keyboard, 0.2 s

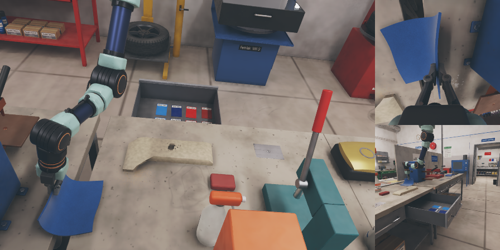R -324 744 495, -17 99 0, -99 -17 1, 4. Base. Camera 1001, 7 66 75, 99 -11 0

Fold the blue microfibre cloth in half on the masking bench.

> x4
